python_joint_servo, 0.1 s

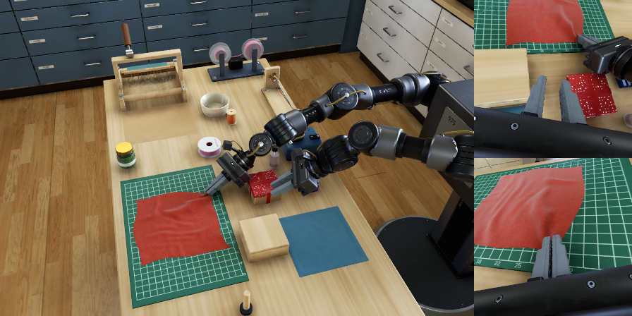R joints 98 0 -124 29 -21 6 -53, 912 -97 839, 84 25 -49, 28 -96 -2, 2. L joints 126 5 -126 75 -39 3 -29, 751 36 941, 71 -23 -67, -31 -95 0, 20. Torso joints 473. Camera 1067 797 1816, -19 -71 -68, -97 26 0
right.servo_j([1.706, -0.002, -2.172, 0.505, -0.361, 0.107, -0.929])
right.gripper.move(0.002)
left.servo_j([2.206, 0.083, -2.202, 1.304, -0.683, 0.053, -0.501])
left.gripper.move(0.020)
torso.move(0.473)

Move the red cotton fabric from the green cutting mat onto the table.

right.servo_j([1.696, -0.014, -2.177, 0.476, -0.365, 0.128, -0.930])
right.gripper.move(0.003)
left.servo_j([2.204, 0.081, -2.203, 1.299, -0.682, 0.055, -0.503])
